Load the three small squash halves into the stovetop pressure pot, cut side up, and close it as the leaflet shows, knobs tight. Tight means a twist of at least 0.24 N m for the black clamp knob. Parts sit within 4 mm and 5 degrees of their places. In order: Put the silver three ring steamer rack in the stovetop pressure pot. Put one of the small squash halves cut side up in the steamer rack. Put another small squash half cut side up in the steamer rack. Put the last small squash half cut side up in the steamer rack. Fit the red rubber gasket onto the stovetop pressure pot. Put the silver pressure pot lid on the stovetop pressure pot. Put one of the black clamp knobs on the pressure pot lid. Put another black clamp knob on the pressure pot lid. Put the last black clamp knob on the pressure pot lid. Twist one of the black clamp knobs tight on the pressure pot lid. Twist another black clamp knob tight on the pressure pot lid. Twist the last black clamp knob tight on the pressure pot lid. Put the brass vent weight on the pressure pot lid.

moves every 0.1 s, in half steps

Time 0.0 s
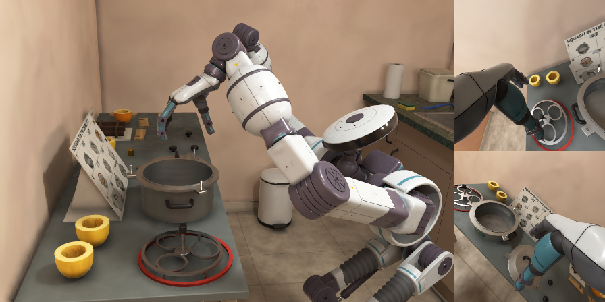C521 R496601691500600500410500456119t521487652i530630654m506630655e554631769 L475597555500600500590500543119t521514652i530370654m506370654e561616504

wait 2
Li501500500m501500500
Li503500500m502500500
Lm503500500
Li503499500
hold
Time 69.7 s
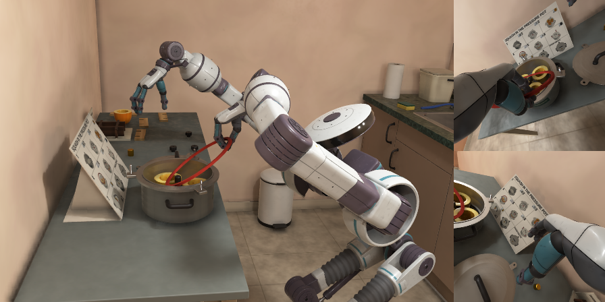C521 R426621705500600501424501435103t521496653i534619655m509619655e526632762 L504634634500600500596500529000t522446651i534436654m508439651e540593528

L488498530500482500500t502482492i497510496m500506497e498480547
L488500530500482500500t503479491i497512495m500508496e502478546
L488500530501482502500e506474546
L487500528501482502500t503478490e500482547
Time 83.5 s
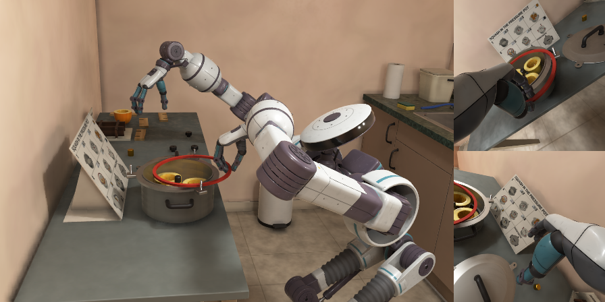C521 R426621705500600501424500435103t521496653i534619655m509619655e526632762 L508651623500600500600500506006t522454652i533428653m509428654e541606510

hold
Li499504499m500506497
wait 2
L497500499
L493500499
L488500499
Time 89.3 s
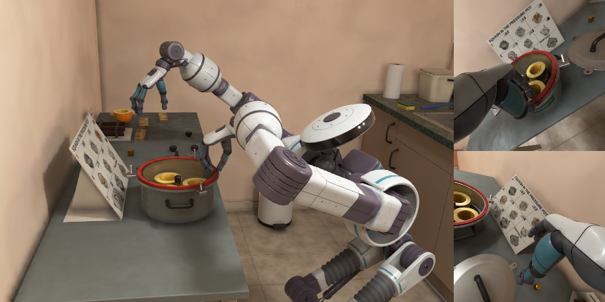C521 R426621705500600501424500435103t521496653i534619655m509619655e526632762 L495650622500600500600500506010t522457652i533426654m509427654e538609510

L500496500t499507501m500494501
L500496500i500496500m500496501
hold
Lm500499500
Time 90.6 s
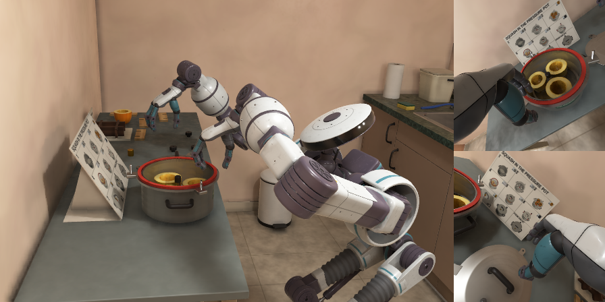C521 R439643709499600500408499460072t522511654i533603655m509603655e526667767 L494638598500600500600500509054t521479653i533405654m509405654e550609494

R551584513501532497500t500509500i500489500m500489500 L498476394e558518428
R551582513501530497500t500509500i500490500m500494500 L496474395499496498500
R549578514503528496500t500509500i500495500m500495500 L494474394498496501500
R536564511503522496500t500500499e527564496 L493474393498496501500
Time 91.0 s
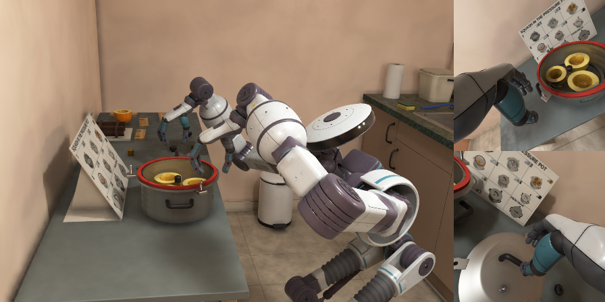C521 R449660712499600500402499480051t522522654i533593655m509594655e528693763 L494633575500600500599500512055t521480653i533404654m509404654e563614479

R523546507503514496500t500510498i500493499m500491498e533530509 L495472392499496498500
R512522503t499500500i500498500m500498500e522506509 L495472393499494498500
R504506503502502499500t500501500i500498500m500499500e509498505 L495472396
Rt500499501i500503500m500503501 L494472394498496501500
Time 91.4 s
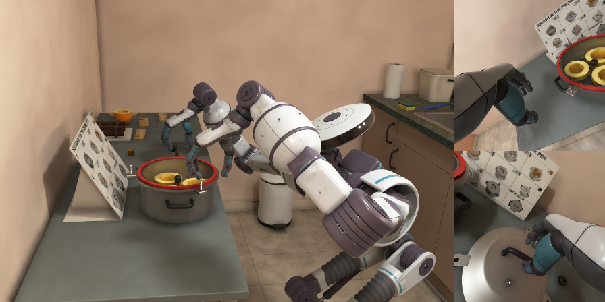C521 R451664713500600500401500485046t521523653i534590655m509590654e533697764 L493627553500600500599500515056t521480653i533404654m509404654e575618469

R500502500m500501500 L494476394500496500500e555518462
L492476395500496500500e551514469
L492478400498496501500e545512474
L495482420498496501500
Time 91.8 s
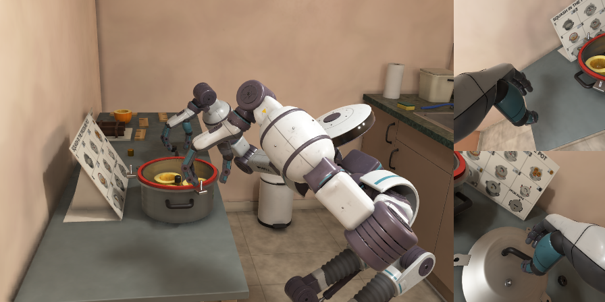C521 R452664713500600501401500485047t522525653i534591654m509591654e533697764 L492622531500600500598500517056t521480653i533404654m509404654e586622462

L498486445
L500494471
hold
hold
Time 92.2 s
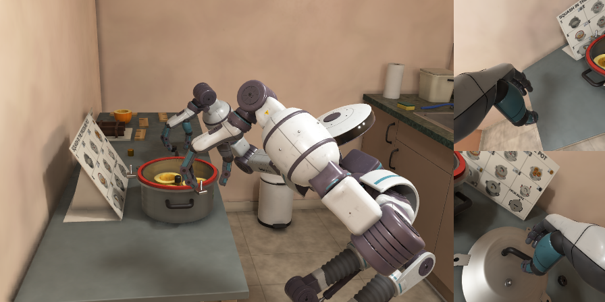C521 R452665713500600501401500485047t522525653i534591654m509591654e533697764 L492621526500600500598500518056t521480653i533404654m509404654e590623460

hold
R497520499e516510506 L501500502500498500500
R497542499e531514509
R498552501e538520510
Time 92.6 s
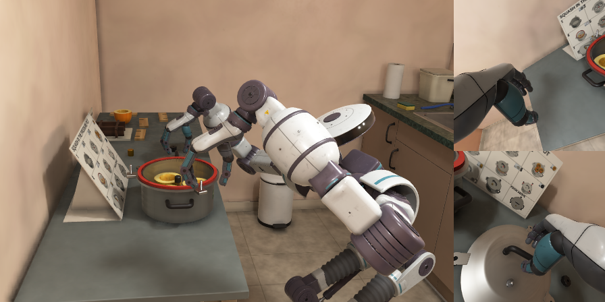C521 R451670713500600501401500485047t522525653i534591654m509591654e536698765 L492621526500600500598500519056t521480653i533404654m509404654e589623460

R500546500e536516510 L500498500
R500530500e522510505
hold
hold
hold
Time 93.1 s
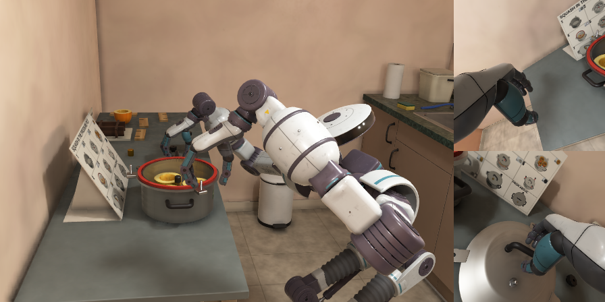C521 R451675713500600501401500485047t522525653i534591654m509591654e541700766 L492621526500600500598500519056t521480653i533404654m509404654e589623460

hold
Rt500502500i500499500m500499500
Rt500505500i500496500m500495500
Rt500505500
Rt500505500i500496500m500495500
Rt500504500i500496500m500495500
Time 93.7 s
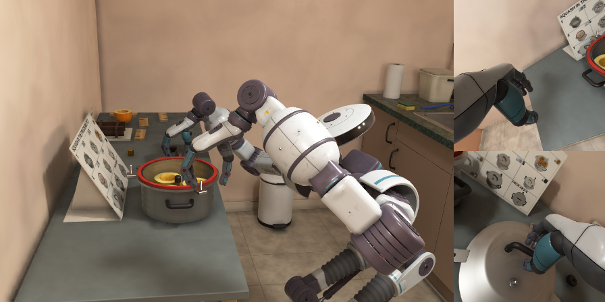C521 R451675713500600501401500485037t522530653i534588654m509586654e541700766 L492621526500600500598500519056t521480653i533404654m509404654e589623460

Rt500504500i500496500m500495500
Rt500504500i500496500m500495500
Rt499504500i500496500m500495500
Rt499504500i500496500m500495500
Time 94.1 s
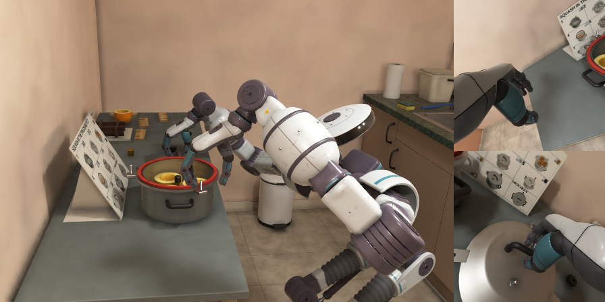C521 R451675713500600501401500485027t522534653i534583654m509580654e541700766 L492621526500600500598500519056t521480653i533404654m509404654e589623460

Rt500504500i500496500m500495500
Rt500505500i500496500m500495500
Rt500505500i500496500m500495500
Rt500505500i500496500m500495500
